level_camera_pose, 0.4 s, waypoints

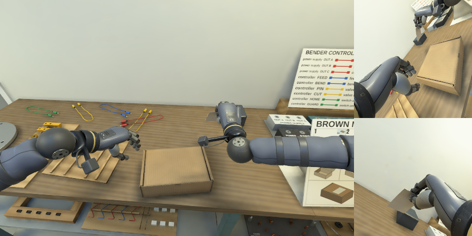R 165 376 524, 1 59 81, 1 -81 59, 0, tips 14 43 122, 20 52 125, 5 53 125, -11 45 120, -28 50 109. L -157 424 365, 21 95 22, -64 31 -70, 29, tips 15 -25 125, 21 -69 125, 4 -69 125, -12 -70 122, -27 -72 109. Base. Camera 1456, 0 61 79, 100 0 0
R541594381501559581501419559000t500500500i500500500m500500500r500500500l500500500 L461606341521595522436531430029t500500500i500500500m500500500r500500500l500500500 B500500500

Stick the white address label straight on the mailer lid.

R523594365497556583498417556000t506528485i499478488m500489494l500501500
